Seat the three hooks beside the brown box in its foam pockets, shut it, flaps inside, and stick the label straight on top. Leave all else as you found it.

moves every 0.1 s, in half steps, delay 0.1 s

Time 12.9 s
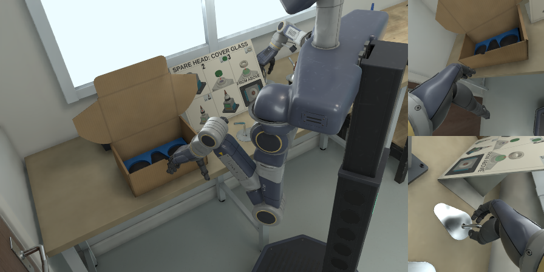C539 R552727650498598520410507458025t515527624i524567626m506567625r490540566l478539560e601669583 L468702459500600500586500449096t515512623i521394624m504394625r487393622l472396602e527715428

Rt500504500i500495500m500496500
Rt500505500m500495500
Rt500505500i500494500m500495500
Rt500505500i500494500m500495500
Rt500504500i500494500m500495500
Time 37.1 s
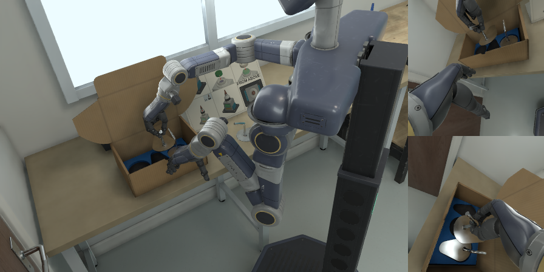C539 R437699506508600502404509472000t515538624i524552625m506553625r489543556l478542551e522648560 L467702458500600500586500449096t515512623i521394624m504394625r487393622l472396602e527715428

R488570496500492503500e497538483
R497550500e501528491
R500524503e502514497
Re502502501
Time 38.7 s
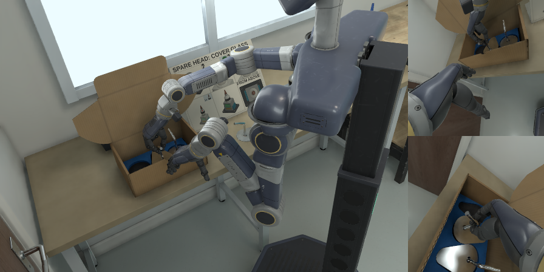C539 R434716505508600500407508463000t515538624i524552625m506553625r489543556l478542551e521657556 L468702458500600500586500449096t515512623i521394624m504394625r487393622l472396602e527715428

R500520500497496500500
R501512506
R497504510
R494500515
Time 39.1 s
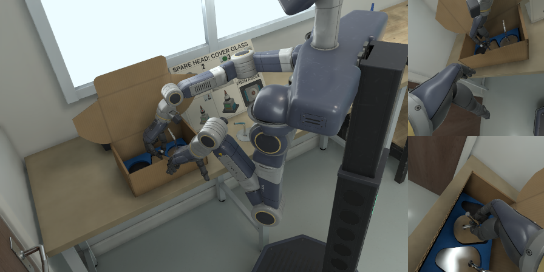C539 R434720506509600498409507459000t515538624i524552625m506553625r489543556l478542551e521661554 L467702458500600500586500449096t515512623i521394624m504394625r487393622l472396602e527715428

R494502515
R504508505506500502500
R510514493509500504500
R504510491506502505500
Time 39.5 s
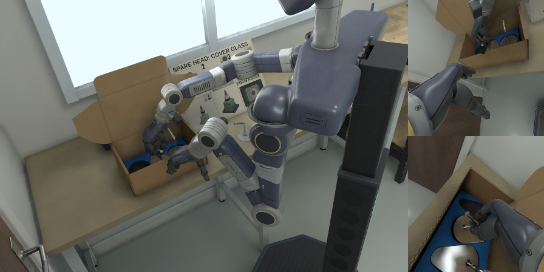C539 R433722507508600501409508459000t515538624i524552625m506553625r489543556l478542551e521661554 L467702458500600500586500449096t515512623i521394624m504394625r487393622l472396602e527715428

R496502492503502502500
R496500495
R501504496
R508506496
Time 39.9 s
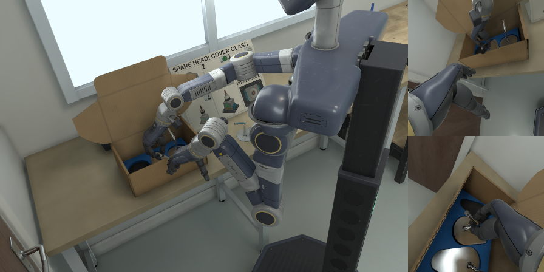C539 R432723506507600503409507460000t515538624i524552625m506553625r489543556l478542551e521661553 L468702458500600500586500449096t515512623i521394624m504394625r487393622l472396602e527715428

R512508497t499508497i500498499m500494497
Rt500503499i500499500m500498499
Rt500499500i500501500m500501500
Rt500498500i500502500m500502500
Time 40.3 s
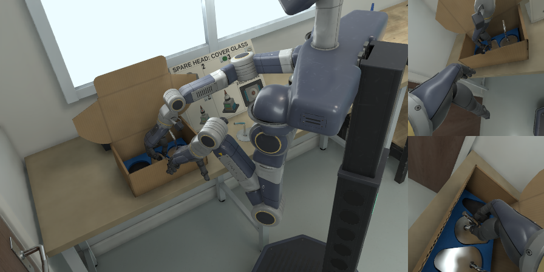C539 R434725506507600503408507460001t516537624i524552626m506554625r489543556l478542551e521663553 L468702458500600500586500449096t515512623i521394624m504394625r487393622l472396602e526715428

Rt500497500i500504500m500504500
Rt500497500i500505500m500505500
R503498500t500490499i500513500m500511500r500498504l501498502
Rr500499504l501497503
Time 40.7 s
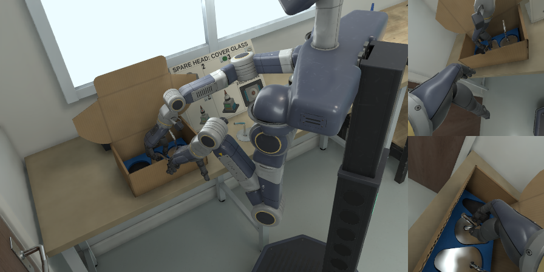C539 R434724505507600503408507460010t515533625i524557625m506558625r489543556l478542551e521662553 L468702458500600500586500449096t515512623i521394624m504394625r487393622l472396602e526715428

Rt500495500r500498507l501498506
Rr500500504l500499503
Rl500500502
Rr500500502l500500502
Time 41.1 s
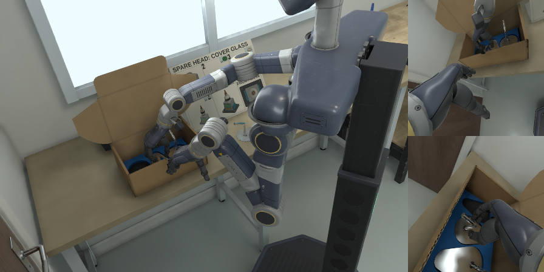C539 R434724505507600503408507460026t515526624i524567625m506566625r490541562l478539556e521662553 L468702458500600500586500449096t515512623i521394624m504394625r487393622l472396602e527715428

Rl501500502
Rr500500502
Rr500500502l501500502
R503494500i500501500m500502501
R503476500
R503456500i500499500m500500501r500499501e497474508
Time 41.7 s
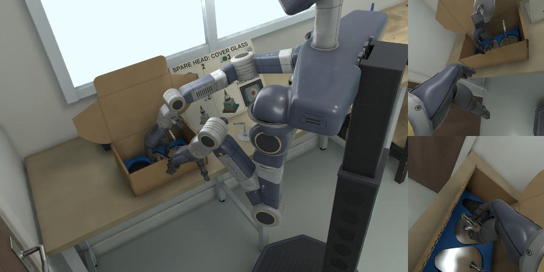C539 R434724505507600503409507460026t516526624i524567625m506567625r490541565l479539559e521662553 L467702458500600500586500449096t515512623i521394624m504394625r487393622l472396602e527715428

R503436500i500499500m500499500e496466509
R510424500500498500500e499464514
R540426492504492505500e514466535
R578438485507486510500e532472555
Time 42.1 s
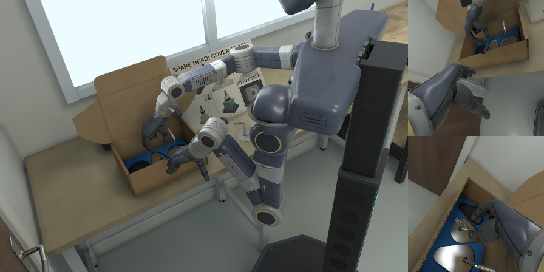C539 R435709505506600503409507459026t516526624i524567625m506567626r490540566l479539560e521656556 L467702458500600500586500449096t515512623i521394624m504394625r487393622l472396602e527715428

R606458483509478511500e548484564
R623474483509472511500e556496563
R631492489507466510500e564504561
R632508494506460509500e573508560
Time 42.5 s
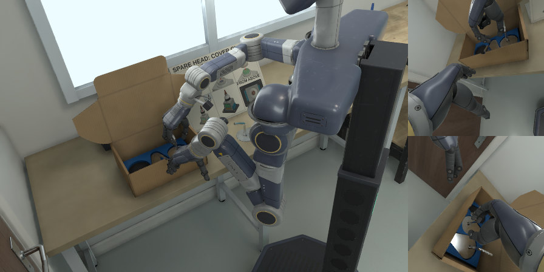C539 R458701501495599510417501444026t516526624i524567625m506567626r490540566l479539560e531652569 L468702458500600500586500449096t515512623i521394624m504394625r487393622l472396602e527715427

R629520502507456507500
R626528510506452505500
R619532520503448502500
R613536528502444501500e601506541
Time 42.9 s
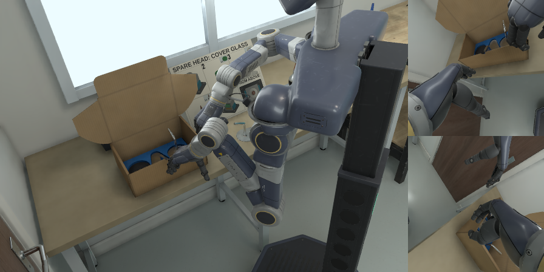C539 R485706503485598512441501419026t516526624i524567625m506567626r490540566l479539560e549654582 L468702458500600500586500449096t515512623i521394624m504394625r487393622l472396602e527715428

R602534537502444501500
R586530545500444500500
R573524553498444499500
R560518561497444500500
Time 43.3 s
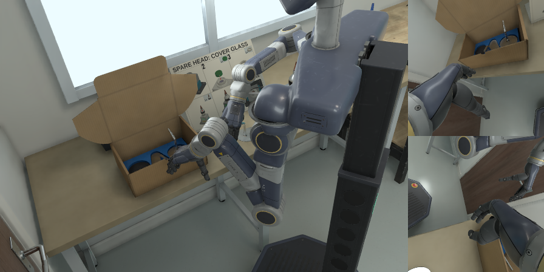C539 R506713512480598505479501402026t516526624i524567625m506567626r490540566l479539560e571656589 L468702458500600500586500449096t515512623i521394624m504394625r487393622l472396602e527715428

R548510570496444499500
R537500576494444498500
R523492584494446495500e509494501
R514490589492446494500e485484504
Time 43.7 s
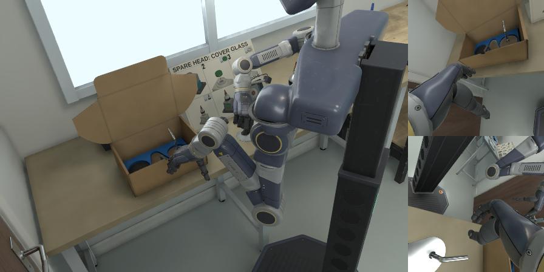C539 R516714527480598493521498402026t516526624i524567625m506567626r490540566l479539560e585659589 L468702459500600500586500449096t515512623i521394624m504394625r487393622l472396602e527715428

R507488586492450494500e468482504
R500490579494456495500e463484503
R498498558495468496500
R497506535497480498500
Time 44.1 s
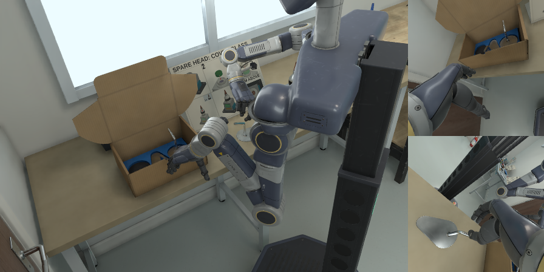C539 R518712545488598482553491415026t516526624i524567625m506567626r490540566l479539560e581655590 L468702459500600500586500449096t515512623i521394624m504394625r487393622l472396602e527715428

R497506518500490497500
R499502504501496498500
hold
hold
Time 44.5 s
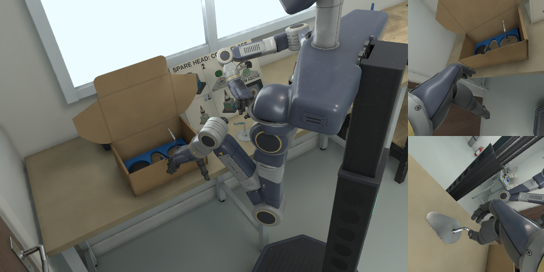C539 R518713548490598480558489419026t516526624i524567625m506567626r490540566l479539560e577655590 L468702459500600500586500449096t515512623i521394624m504394625r487393622l472396602e527715428

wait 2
R500500497
R498500496
R500500497
hold
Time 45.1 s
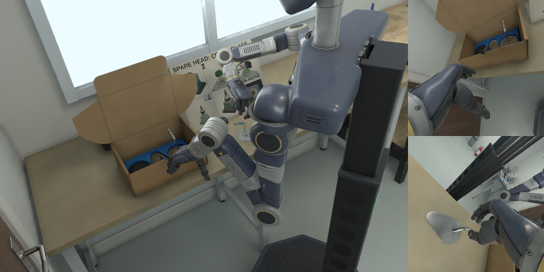C539 R517713548491598481558490419026t516526624i524567625m506567626r490540566l479539560e577655590 L468702459500600500586500449096t515512623i521394624m504394625r487393622l472396602e527715428

hold
R502516497
R502532497
R502544497502500501500e495514496
R501548498
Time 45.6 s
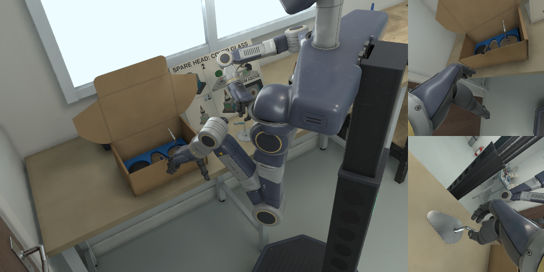C539 R517718548490598481558490419026t516526624i524567625m506567626r490540566l479539560e577658589 L468702458500600500586500449096t515512623i521394624m504394625r487393622l472396602e527715428

R502542497502498501500
R502532497
R503518500
R501506498
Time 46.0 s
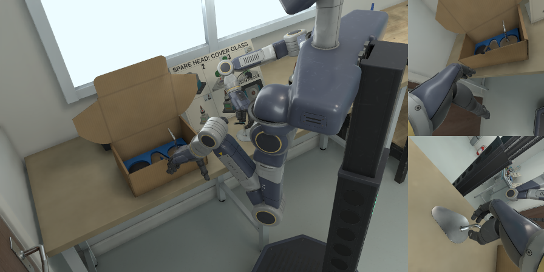C539 R518726548490598481559491420026t516526624i524567625m506567626r490540566l479539560e576661588 L468702459500600500586500449096t515512623i521394624m504394625r487393622l472396602e527715428

hold
Rt499504500i500496500m500495500
Rt499505500i500495500
Rt500505500i500495500m500494500
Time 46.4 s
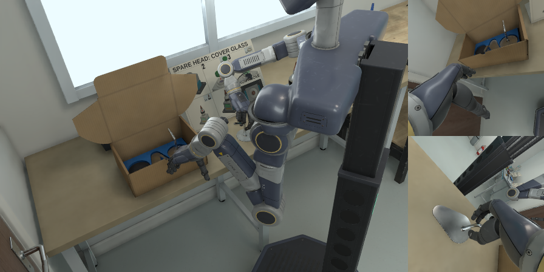C539 R518727548490598481559491420024t515527624i524566625m506566626r490540566l479539560e576662588 L468702459500600500586500449096t515512623i521394624m504394625r487393622l472396602e527715428

Rt500505500i500495500m500494500
Rt500505500i500495500m500494500
Rt500505500i500495500m500494500
Rt500505500i500494500m500494500
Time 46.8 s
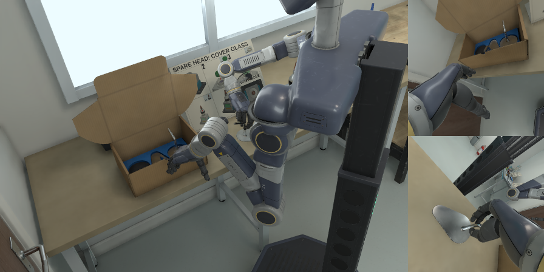C539 R518727548490598482559491420011t515533625i524560626m506558626r490540566l479539560e576662588 L468702459500600500586500449096t515512623i521394624m504394625r487393622l472396602e527715428

Rt500503500i500494500m500494500
Rt500500499i499494500m500498500
Rt500505498i499499499m500498498
Rt501510497i499498498m500496497r500500498l500501498
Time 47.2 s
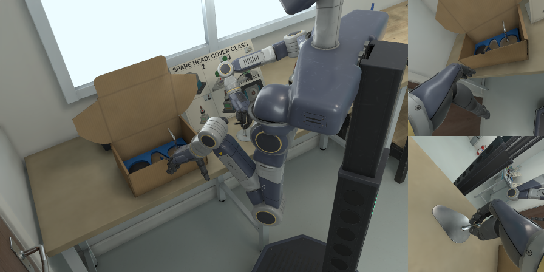C539 R517727548490598481559491420003t515535625i524553626m506553627r490540566l479539560e576662588 L468702459500600500586500449096t515512623i521394624m504394625r487393622l472396602e527715428

Rt501512497i499498498m500495497r500500497l501500497
Rt501509498m499496498
Rr500500497l501500497
R501494498t500507498m499495498r500500497
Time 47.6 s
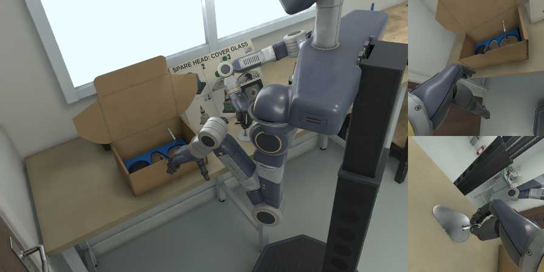C539 R517727548490598482559491420002t515537624i524554625m507554626r490540564l479539557e576662588 L468702459500600500586500449096t515512623i521394624m504394625r487393622l472396602e527715428

R501476498l500500498
R501456498m500496498r500500497l500500498
R502440497e506468509
R502428497r500501497l500501498e503462510
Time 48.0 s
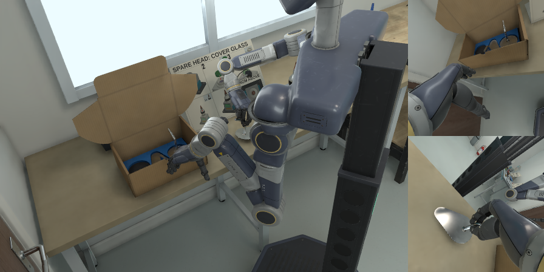C539 R518722548490598482559491420001t515538624i524554625m506553625r490540561l479539555e577660589 L468702459500600500586500449096t515512623i521394624m504394625r487393622l472396602e527715428

R501426498t500509497i499495498e500466507
R501428498t500510497m500496498r500501498l500501498e501470506
R501438498r500501498e501468506
R501452498t500511497i499494498m500495498l500501499
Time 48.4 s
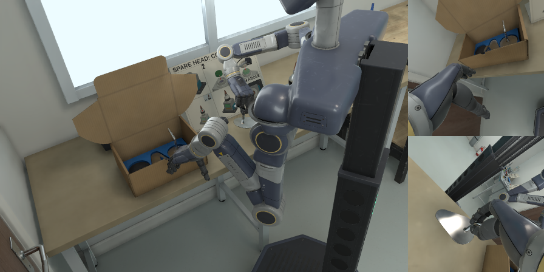C539 R518707548490598482559491420000t515538624i524554625m506553625r490541558l478540552e578652590 L468702459500600500586500449096t515512623i521394624m504394625r487393622l472396602e527715428

R501472498r500501499l500501499
Ri498494498r500501499
hold
hold
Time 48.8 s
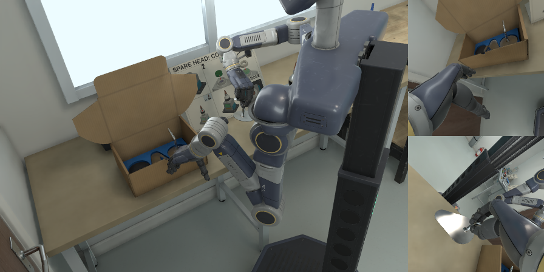C539 R518700548490598482559491420000t515539624i525554625m506552625r490542556l478541551e578649591 L468702459500600500586500449096t515512623i521394624m504394625r487393622l472396602e527715428

R501494498 L501494498e500494500
R501480498e498482499 L501482498e500482500
R502464497e498466499 L501466498e497468500
R502454497e500458500 L502454497e492460504
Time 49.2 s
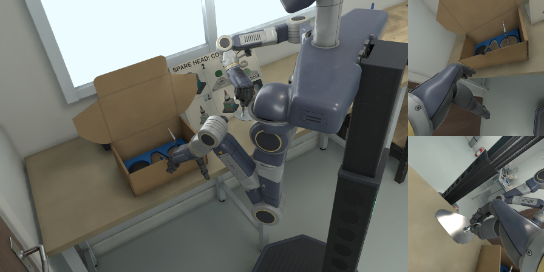C539 R518699548490598481559491420000t515539624i524555626m506552625r490542556l478541551e578647591 L468700459500600500586500449096t515512623i521394624m504394625r487393622l472396602e526713428

R501450498e498456499 L502450497e489458505
R501454498e497458500 L501456498e496458502
R501466498e498462499 L501468498e514460495
R502484497e498480499 L501486498e515476493
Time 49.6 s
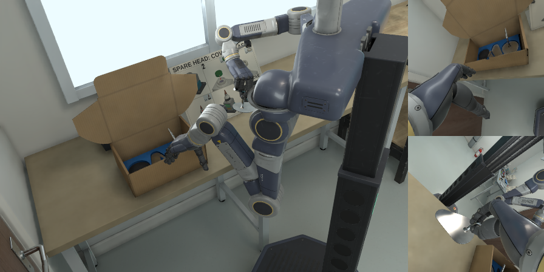C539 R518689548490598482559491420000t515539624i524555626m506552625r490542556l478541551e578638591 L468690459500600500586500449096t515512623i521394624m504394625r487393622l472396602e525704429

Re500494500
hold
hold
hold
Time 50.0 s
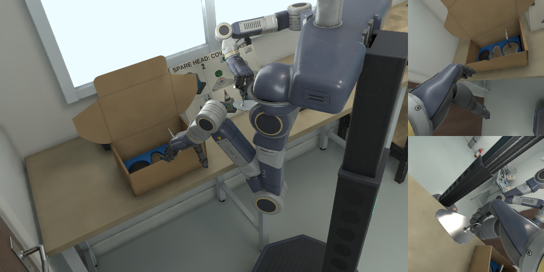C539 R518687548490598482559491420000t515539624i524555626m506552625r490542556l478541551e578635591 L468688459500600500586500449096t515512623i521394624m504394625r487393622l472396602e527701427

R501496498
B500505499
B500514497
B500525494
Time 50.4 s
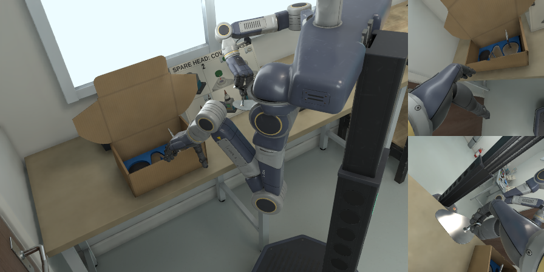C539 R518687548490598481559491420000t515539624i524555626m506552625r490542556l478541551e577635590 L468688459500600500586500449096t515512623i521394624m504394625r487393622l472396602e526701427

B500535491
B499544489
B499552487
B500558486
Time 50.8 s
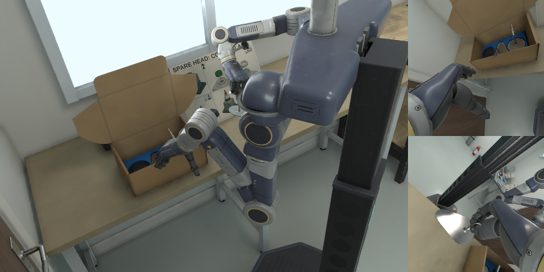C539 R512687536489598482557491418000t515539624i524555626m506552625r490542556l478541551e573635578 L460688449500600500585500447096t515512623i521394624m504394625r487393622l472396602e518701416

B500562485
B500564484
B500565484
B500565484
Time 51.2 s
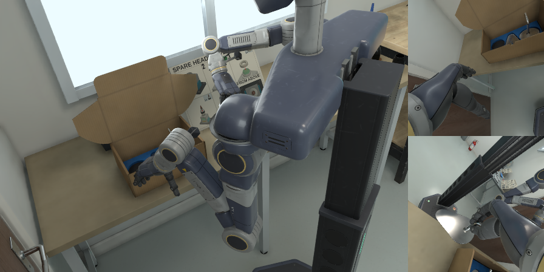C539 R502687516489598482553491416000t515539624i524555626m506552625r490542556l478541551e565635554 L446688430500600500582500443096t515512623i521394624m504394625r487393622l472396602e503701395

B500563485
B500558486
B500551487
B500544489
